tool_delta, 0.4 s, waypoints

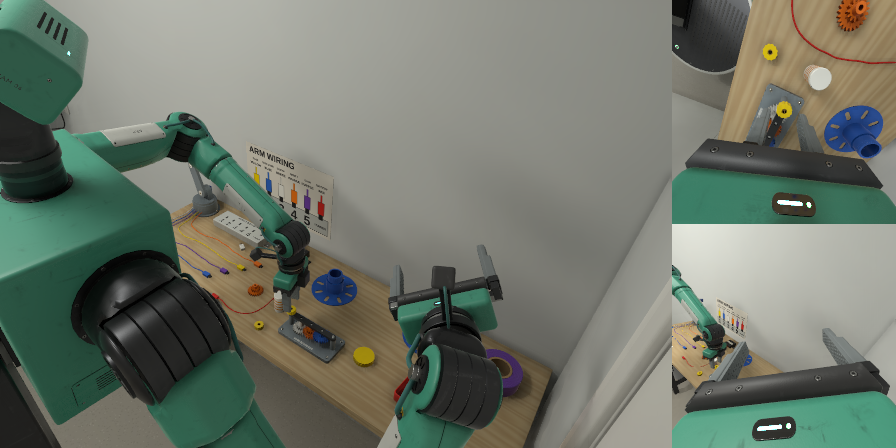R 169 416 486, 12 7 99, 90 -42 -8, 110. L -72 872 850, 0 100 0, 36 0 93, 40. Base. Camera 970, 3 59 81, 100 -5 0

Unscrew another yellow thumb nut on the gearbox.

R500500500500500500500 L500500502500500501500 B500500500
